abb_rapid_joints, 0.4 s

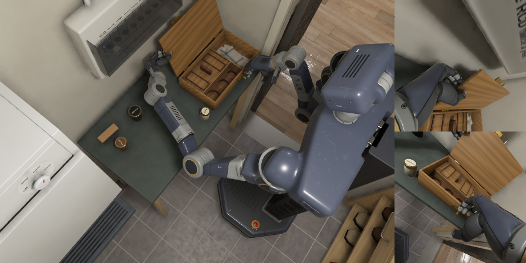R joints 30 6 -29 138 6 -109 -2, 354 -195 972, -5 -1 -100, 100 8 -5, 52, tips 15 14 124, 21 80 125, 4 80 125, -12 81 122, -28 83 109. L joints 14 55 -40 52 84 -46 49, 698 -14 1046, 1 -99 -13, -91 -6 40, 11, tips 15 -34 123, 21 -59 123, 4 -61 124, -13 -61 122, -28 -64 109. Torso joints 611. Base. Camera 156 540 2120, 20 -31 -93, -79 -61 3
T_ROB_R: MoveAbsJ [30.4,6.3,-28.9,137.9,6.3,-109.1,-1.8], vmax, fine, tool0;
T_ROB_R: g_MoveTo 51.5;
T_ROB_R: Set_thumb [15.0,13.7,124.2];
T_ROB_R: Set_index [20.9,80.0,125.3];
T_ROB_R: Set_middle [4.4,80.5,125.0];
T_ROB_R: Set_ring [-12.5,80.9,121.7];
T_ROB_R: Set_little [-27.6,83.1,109.2];
T_ROB_L: MoveAbsJ [14.3,54.7,-40.1,52.1,83.9,-45.8,49.0], vmax, fine, tool0;
T_ROB_L: g_MoveTo 11.2;
T_ROB_L: Set_thumb [15.3,-34.0,122.8];
T_ROB_L: Set_index [20.9,-59.0,123.4];
T_ROB_L: Set_middle [4.2,-61.5,124.2];
T_ROB_L: Set_ring [-12.8,-61.4,121.9];
T_ROB_L: Set_little [-27.7,-63.8,109.3];
Set_torso [610.9];
Set_base [0.0,0.0,0.0];

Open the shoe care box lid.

T_ROB_R: MoveAbsJ [30.4,6.4,-28.9,137.8,6.4,-109.1,-1.7], vmax, fine, tool0;
T_ROB_R: g_MoveTo 51.8;
T_ROB_R: Set_thumb [15.2,13.4,124.3];
T_ROB_R: Set_middle [4.3,80.3,124.9];
T_ROB_R: Set_ring [-12.5,80.6,121.7];
T_ROB_R: Set_little [-27.8,83.4,109.0];
T_ROB_L: MoveAbsJ [14.2,54.8,-40.0,51.7,84.1,-45.8,48.7], vmax, fine, tool0;
T_ROB_L: g_MoveTo 18.4;
T_ROB_L: Set_thumb [15.3,-28.4,125.4];
T_ROB_L: Set_index [21.1,-65.0,126.3];
T_ROB_L: Set_middle [4.2,-63.0,125.4];
T_ROB_L: Set_ring [-12.8,-64.3,121.9];
T_ROB_L: Set_little [-27.6,-65.8,109.3];
Set_base [0.1,0.0,0.0];
